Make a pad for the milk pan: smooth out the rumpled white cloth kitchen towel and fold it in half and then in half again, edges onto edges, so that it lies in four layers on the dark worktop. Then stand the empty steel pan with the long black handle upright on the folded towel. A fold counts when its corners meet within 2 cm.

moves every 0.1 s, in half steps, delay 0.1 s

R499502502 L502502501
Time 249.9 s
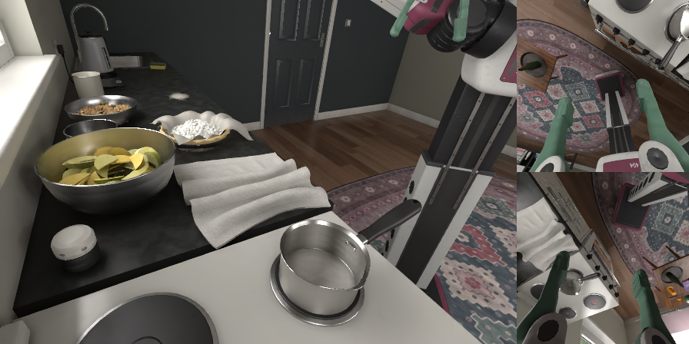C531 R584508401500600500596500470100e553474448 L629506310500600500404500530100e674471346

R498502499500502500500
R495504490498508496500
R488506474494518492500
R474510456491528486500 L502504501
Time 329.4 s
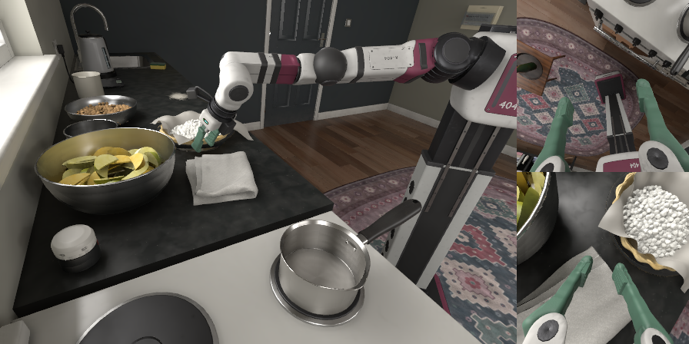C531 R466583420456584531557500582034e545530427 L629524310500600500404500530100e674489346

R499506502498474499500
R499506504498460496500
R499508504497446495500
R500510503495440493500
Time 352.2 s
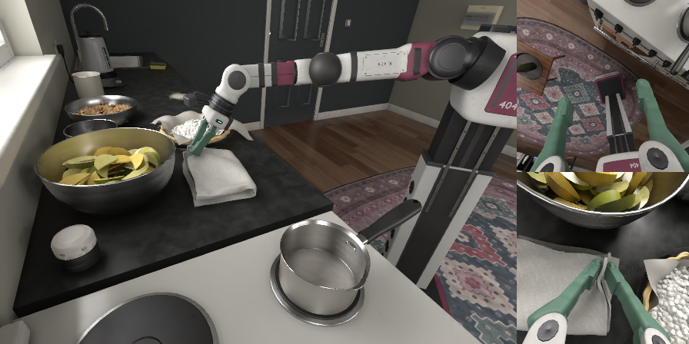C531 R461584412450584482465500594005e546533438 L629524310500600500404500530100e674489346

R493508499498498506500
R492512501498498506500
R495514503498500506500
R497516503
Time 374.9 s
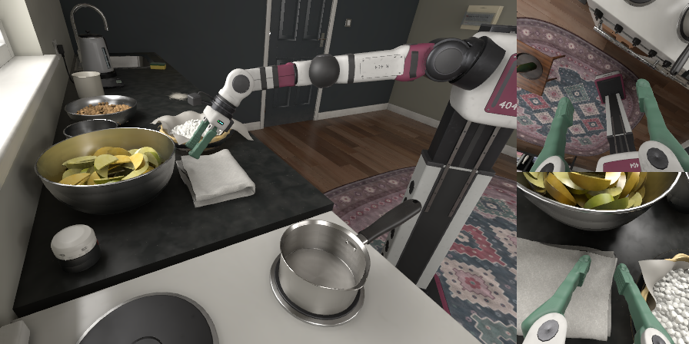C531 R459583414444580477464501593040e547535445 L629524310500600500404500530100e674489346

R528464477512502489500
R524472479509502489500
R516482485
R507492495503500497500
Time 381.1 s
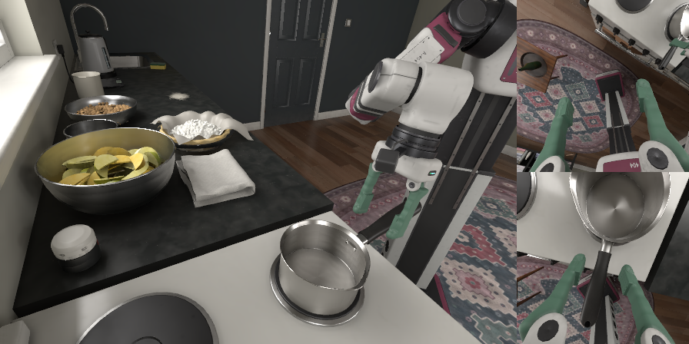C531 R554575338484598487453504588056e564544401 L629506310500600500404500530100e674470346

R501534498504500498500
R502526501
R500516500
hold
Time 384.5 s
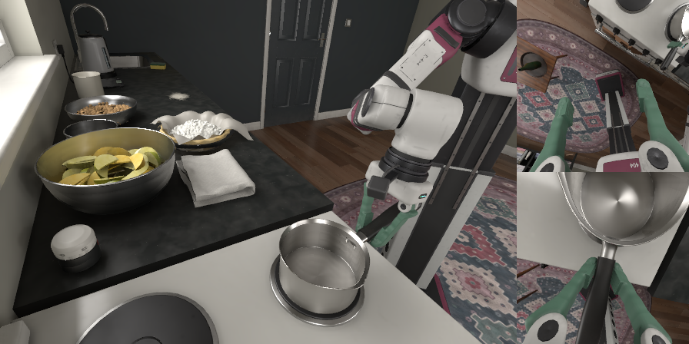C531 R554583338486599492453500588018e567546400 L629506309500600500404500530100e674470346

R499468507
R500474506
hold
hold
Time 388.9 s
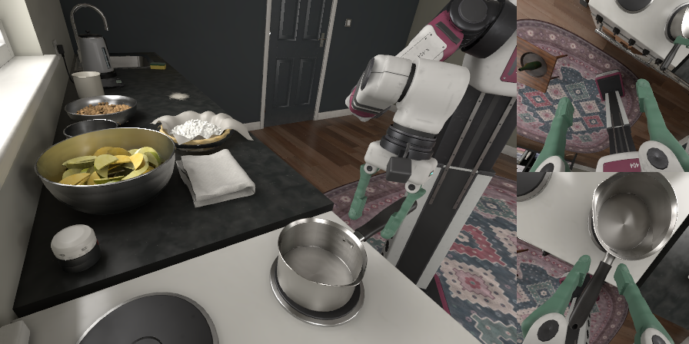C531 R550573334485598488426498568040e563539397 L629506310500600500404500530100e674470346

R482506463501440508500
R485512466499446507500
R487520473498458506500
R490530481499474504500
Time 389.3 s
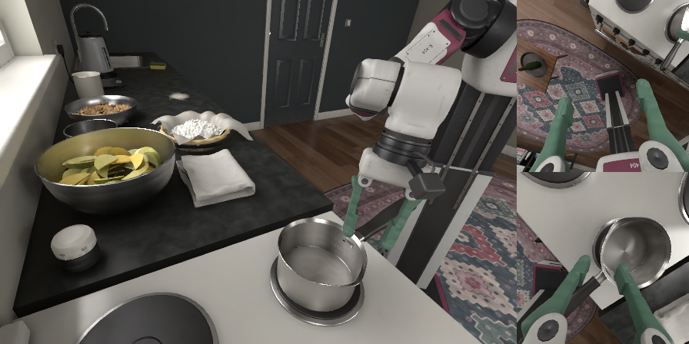C531 R546573326487597482405493530040e564536393 L629506310500600500404500530100e674470346

R495536490499488502500
R498538496
R497536497
R497530497
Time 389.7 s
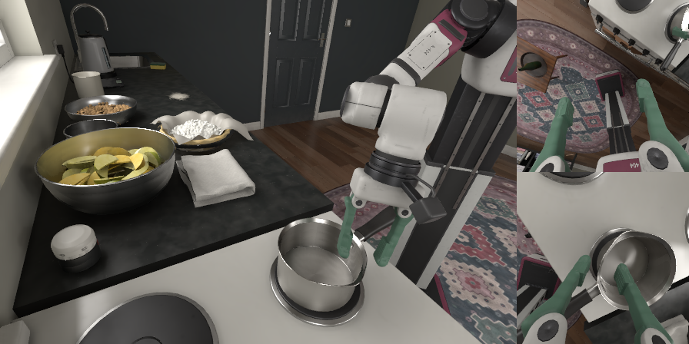C531 R544580323488597480402491517040e566537392 L629506310500600500404500530100e674470346

R500524497
R501516498
R500506500
hold
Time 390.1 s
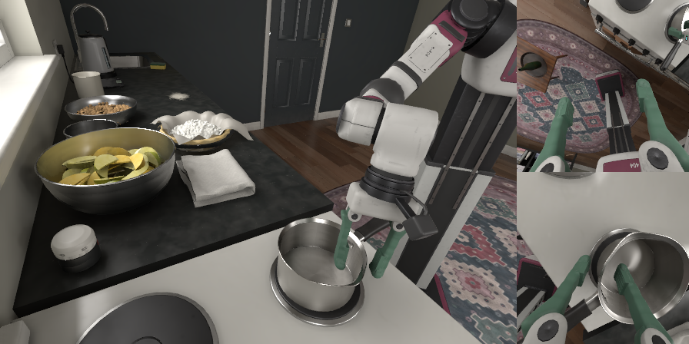C531 R544585323488597479402491517040e567538392 L629506310500600500404500530100e674470346

hold
R500502500500500500460
hold
hold
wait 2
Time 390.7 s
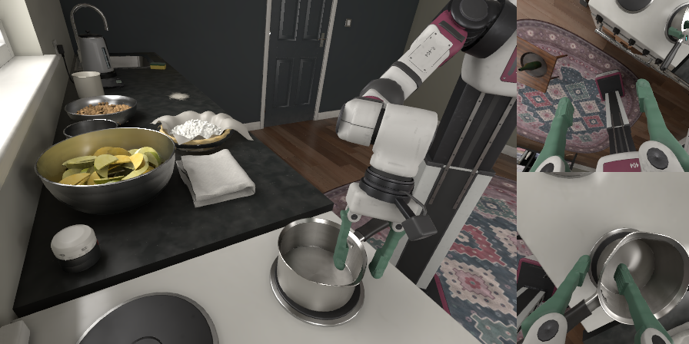C531 R544586323488597479402491518040e567539392 L629506310500600500404500530100e674470346

hold
hold
hold
hold
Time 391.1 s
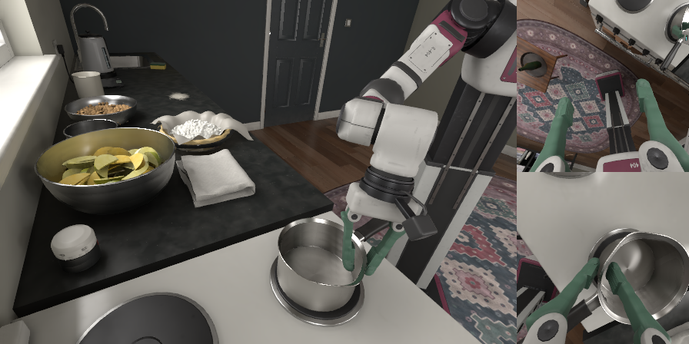C531 R544586323488597479402491517008e567539392 L629506310500600500404500530100e674470346

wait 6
R500500500
hold
hold
hold
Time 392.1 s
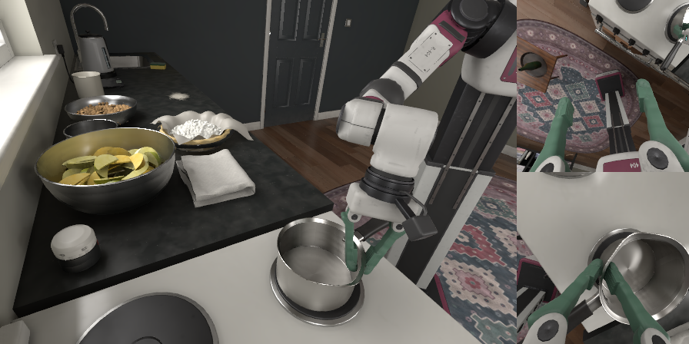C531 R544586323488597479402491518003e567539392 L629506310500600500404500530100e674470346

hold
R499496502
R499488502
R499476504
R499464504
R500460506
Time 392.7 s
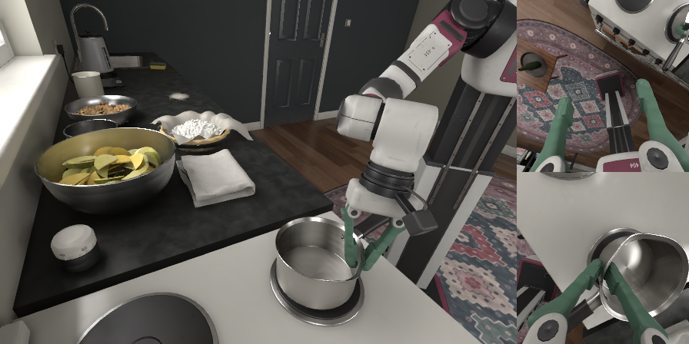C531 R543583323488597479402491518003e566538392 L629506310500600500404500530100e674470346

R500464506
R500476503
hold
R500498500
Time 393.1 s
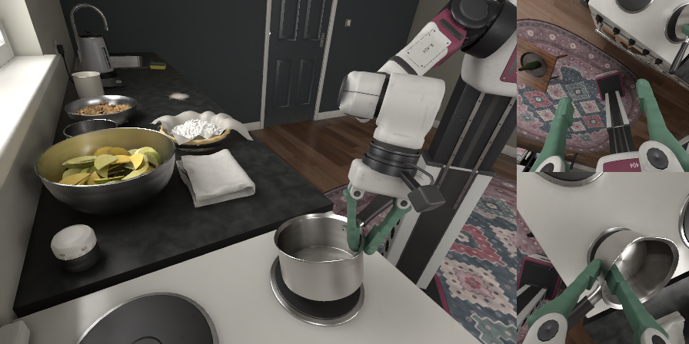C531 R543576324488597479402492517004e564535393 L629506310500600500404500530100e674470346

hold
R502498501
R500494503500500503500
R499490504
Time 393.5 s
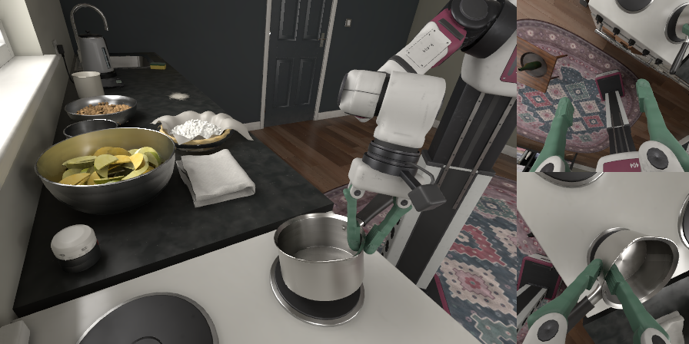C531 R543576324488597479402492517004e564535393 L629506309500600500404500530100e674470346

R499484507
R496474510
R491470519502502501500
R485470529
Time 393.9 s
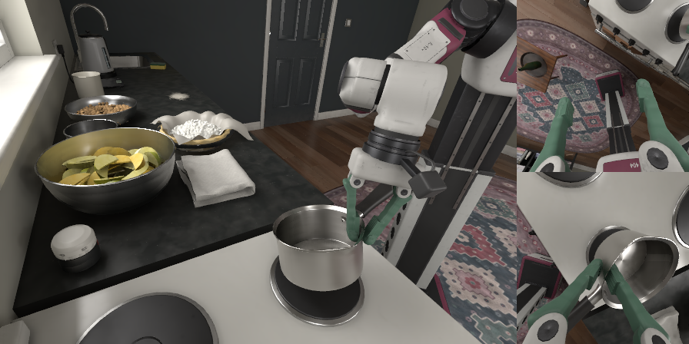C531 R542571326487597479402491518004e563534394 L629506309500600500404500530100e674470346

R477474541500504500500
R471476552500508500500
R464478562502510501500 Le503504497
R460482566502510501500
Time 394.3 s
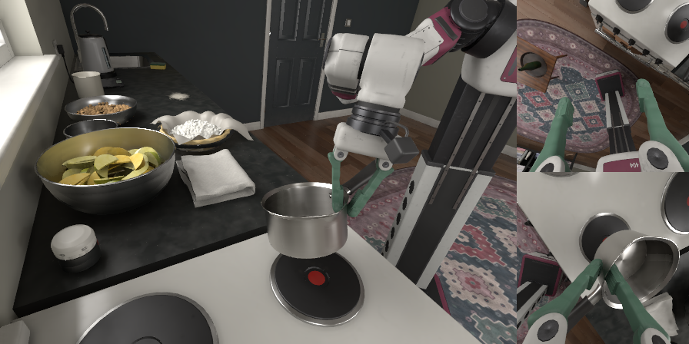C531 R536566335487597480403491522004e557532401 L629506310500600500404500530100e674470346

R458488569500510500500
R455492572500512500500
R451494574502514501500
R451494574502514501500
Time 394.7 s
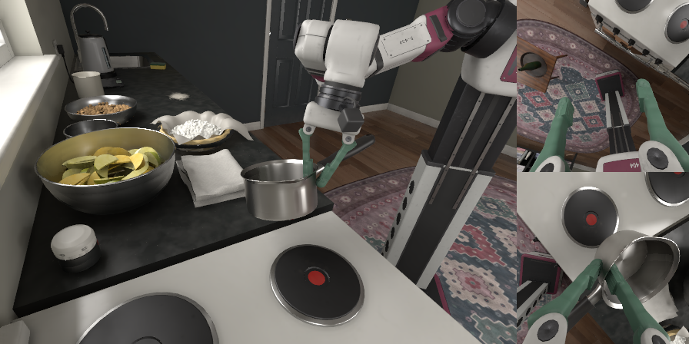C531 R526563351485597481405492531004e551528415 L629506310500600500404500530100e674471346

R451496574502514501500
R449498573502512501500
R451498571502512501500
R448498571503512503500
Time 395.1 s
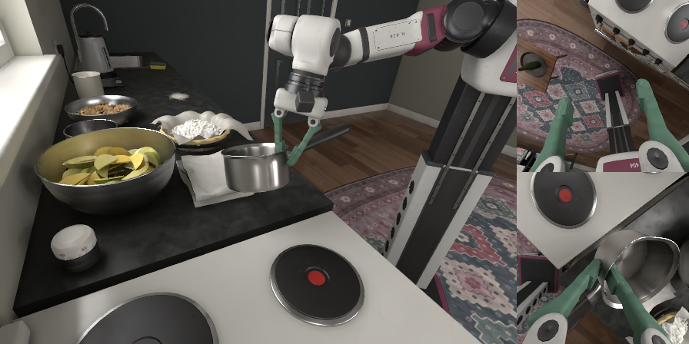C531 R515563367484597482409492540004e547521429 L629506310500600500404500530100e674471346

R449498570503512503500
R452500567502512501500
R454500561502510501500
R457502555500508503500
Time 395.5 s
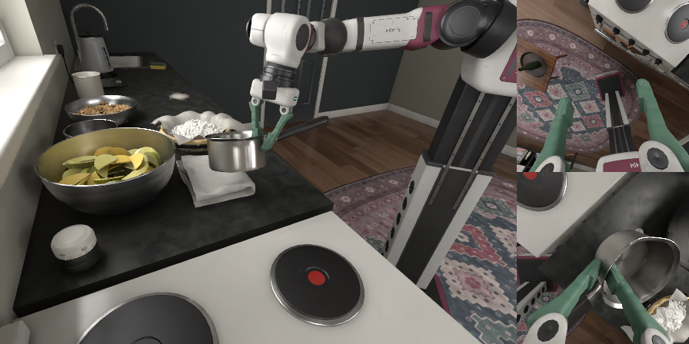C531 R504563382482597484413492548004e546514440 L629506310500600500404500530100e674471346

R461504551500508503500
R463504548502506501500
R469504542502504501500
R474504536
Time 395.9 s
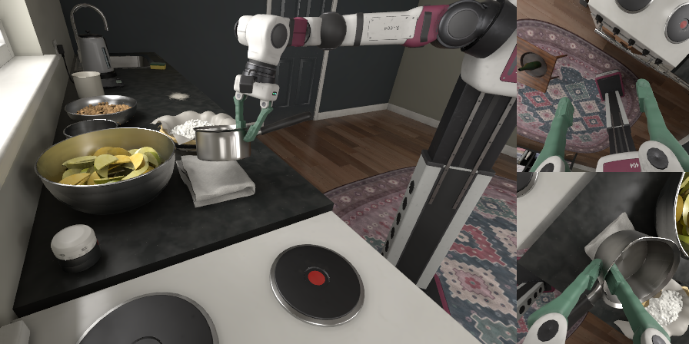C531 R495564393481597485415492552004e546511444 L629506310500600500404500530100e674471346

R478506531503502503500
R482506524
R487506518
R492502512
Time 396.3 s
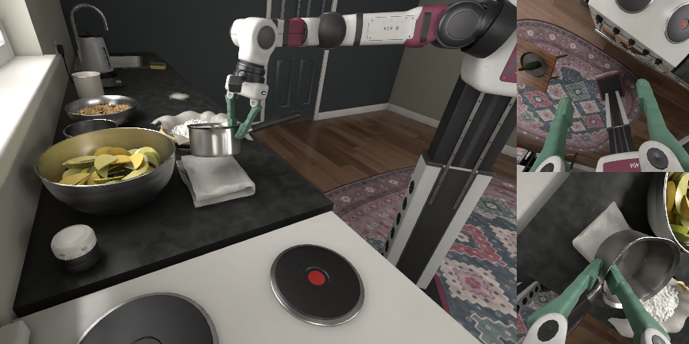C531 R490566399480597486416491553004e546511445 L629506310500600500404500530100e674470346

R496500507
R499500504
R502498501500500500500
hold
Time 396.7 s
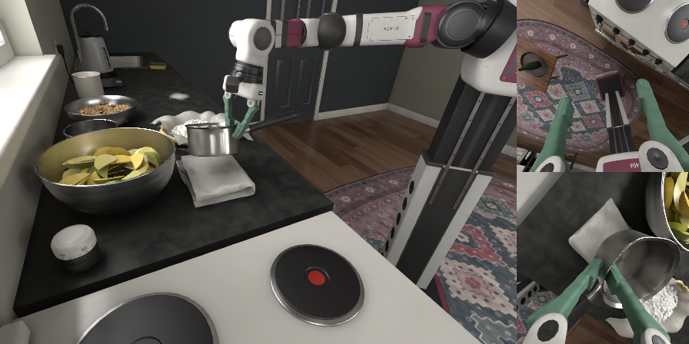C531 R488566401480597486416491553004e546511445 L629506310500600500404500530100e674470346

R503498500
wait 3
R504498501
hold
hold
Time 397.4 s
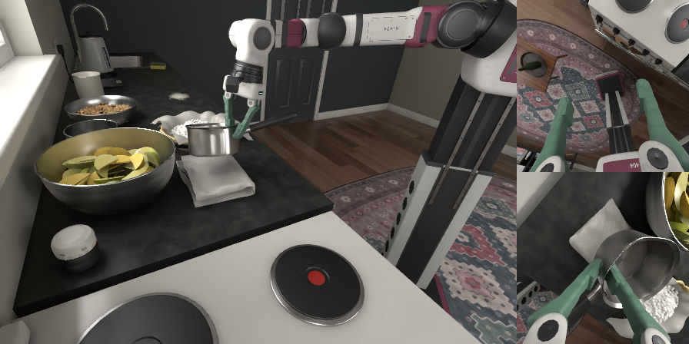C531 R489566401481597486416491553004e546511445 L629506310500600500404500530100e674470346

hold
R500506500
R498516499
R498526499
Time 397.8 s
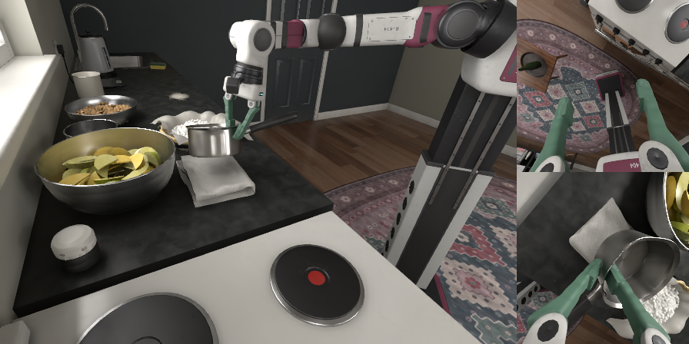C531 R489567401481597486416491553004e546512445 L629506310500600500404500530100e674470346

R500532497
R498530496
R497526495502500501500
R498520493503500503500
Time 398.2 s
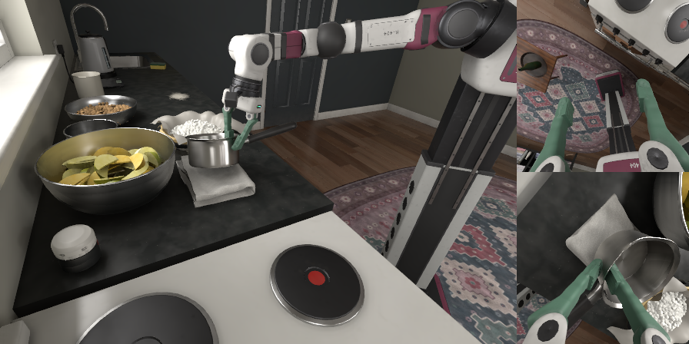C531 R488574400481597486416491553004e547516443 L629506310500600500404500530100e674470346

R501516490506500502500
R502514489507500504500
R502514489507500504500
R502516489506500502500
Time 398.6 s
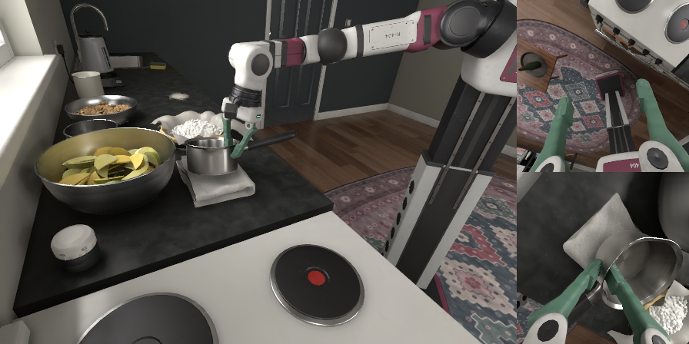C531 R488578398479597490416487553004e547520439 L629506310500600500404500530100e674470346

R502514489506500502500
R502512491506500502500
R501512493
R501512493503500503500
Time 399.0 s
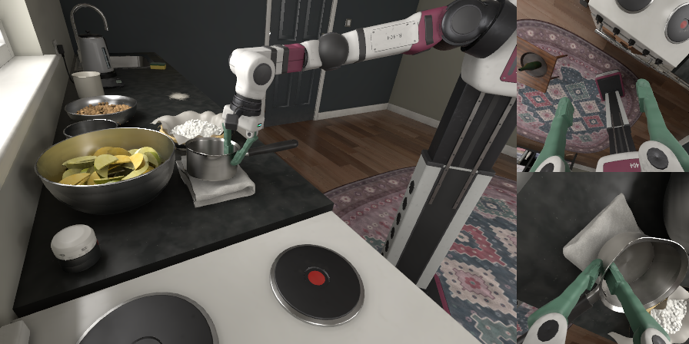C531 R488581395478597494416484552003e547522435 L629506310500600500404500530100e674470346

R501512493505500504500
R501512496504500501500
R500508497503500500500
R500506500502500501500
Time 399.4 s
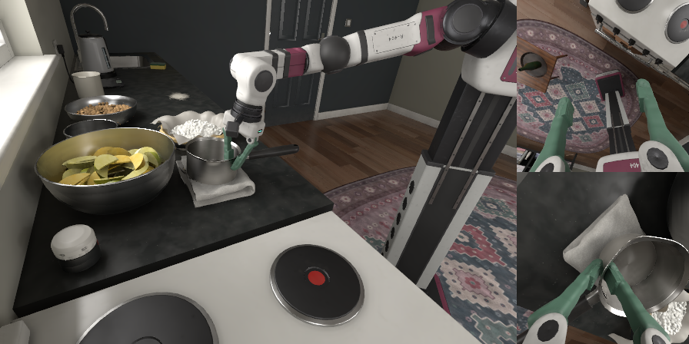C531 R488584394477597497416482552003e547523433 L629506310500600500404500530100e674470346

R500504500
hold
hold
R499504502500500500536
hold
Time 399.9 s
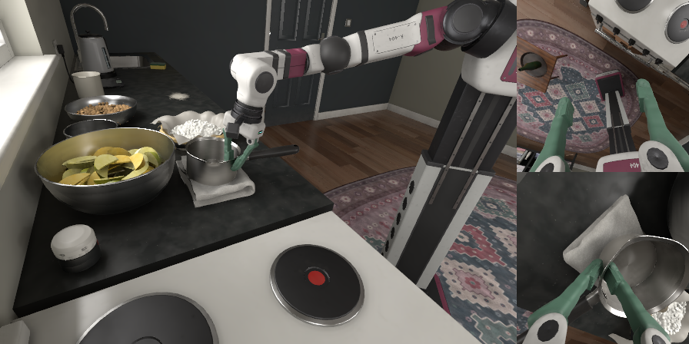C531 R488584394477597497416481551003e547524432 L629506310500600500404500530100e674470346

hold
hold
hold
hold
hold
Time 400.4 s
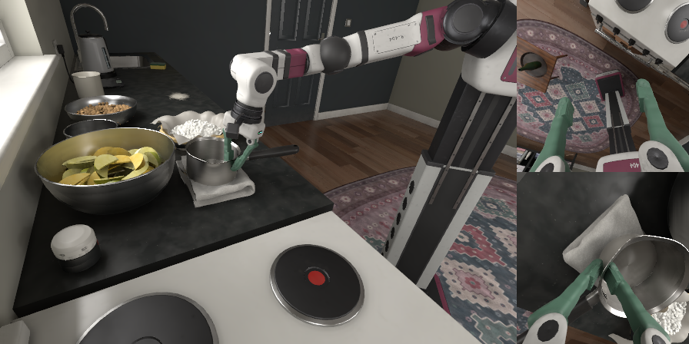C531 R488584394477597498416481551005e547524432 L629506310500600500404500530100e674470346

hold
hold
hold
hold
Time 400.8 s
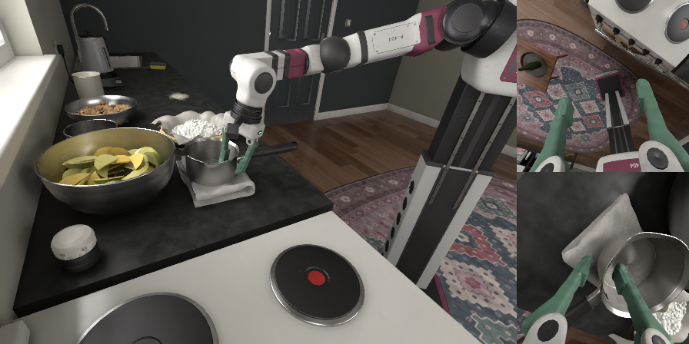C531 R488584394477597498416481551038e547524432 L629506310500600500404500530100e674470346

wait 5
R500500500
hold
R501496498
R501488498
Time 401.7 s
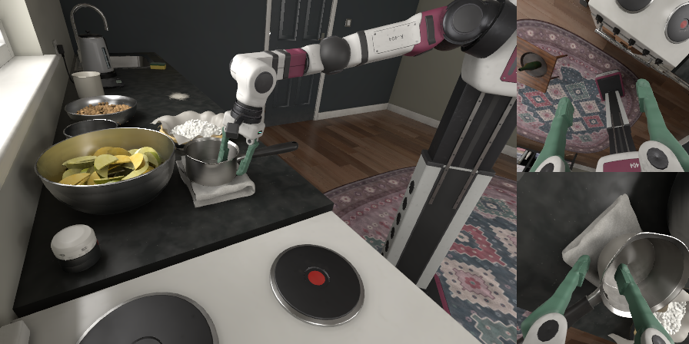C531 R488584394476597498416481551042e547524432 L629506310500600500404500530100e674470346

R503474500
R504458498
R510444495
R522436493
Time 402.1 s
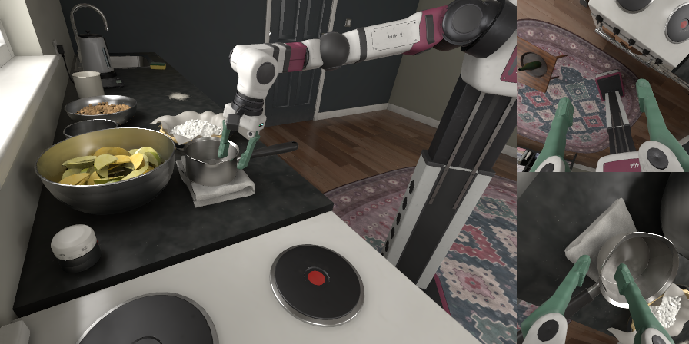C531 R488579394476597498416481551042e547521434 L629506310500600500404500530100e674470346

R539434489498500499500
R556434485497502497500
R569440478494504495500
R581448475491506492500
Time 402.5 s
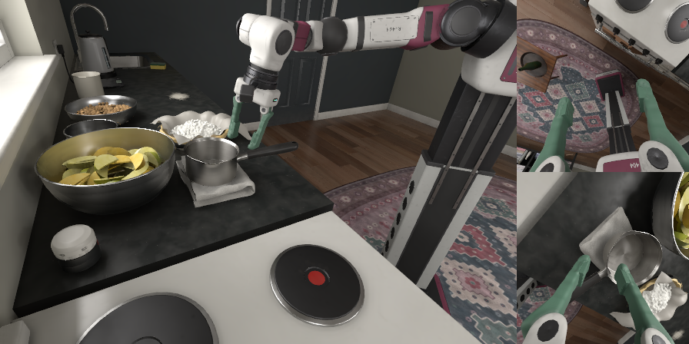C531 R495565392476597497417481552042e546513440 L629506310500600500404500530100e674470346

R574458477489504491500
R556470482492504491500
R533484489
R514496496
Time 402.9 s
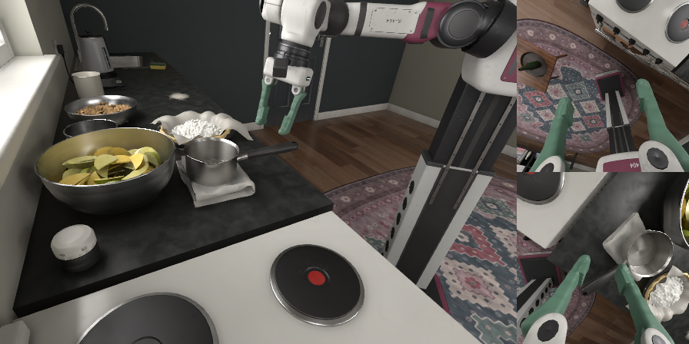C531 R511553386481598491418489556042e546503445 L629506310500600500404500530100e674470346

hold
R500502500498500499500
hold
hold
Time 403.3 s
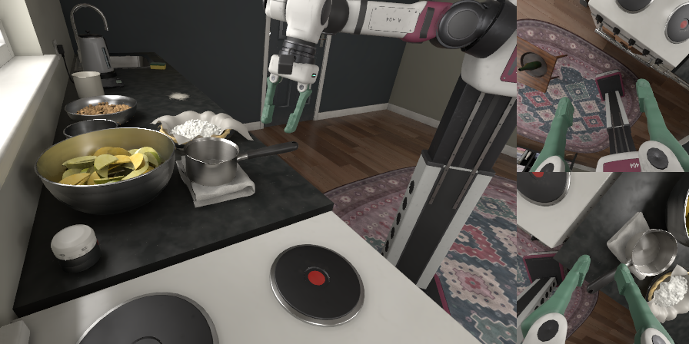C531 R513552386482598491418490556042e546502446 L629506310500600500404500530100e674470346

hold
hold
hold
hold
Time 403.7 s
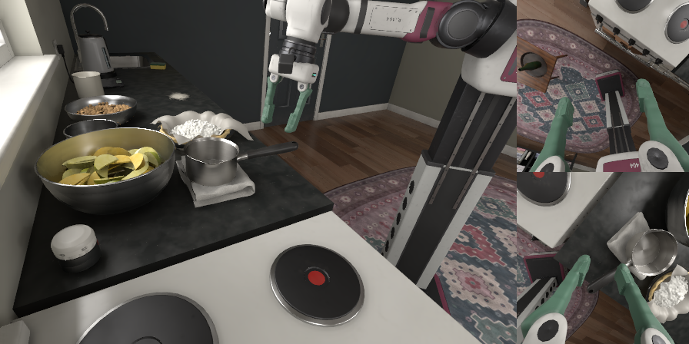C531 R513552386482598490418491556042e546502446 L629506310500600500404500530100e674470346

hold
hold
hold
hold
